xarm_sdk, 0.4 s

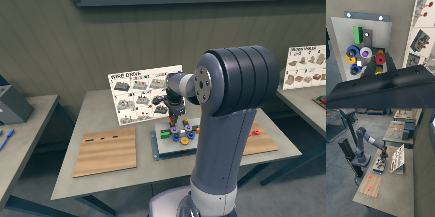R 462 13 133, 0 0 -100, 93 36 0, 28. Base. Head -10 46. Camera 20 140 677, 69 -12 -72, -17 -99 0
arm.set_servo_cartesian([461.6, 13.4, 133.3, 179.8, 0.0, 111.3])
arm.set_gripper_position(215)
base.move(0.0, 0.0, 0.0)
head.move(-9.7, 45.9)

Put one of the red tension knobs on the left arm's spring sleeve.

arm.set_servo_cartesian([460.0, 13.5, 131.8, 179.9, 0.1, 59.2])
arm.set_gripper_position(9)
base.move(0.0, -0.1, 0.0)
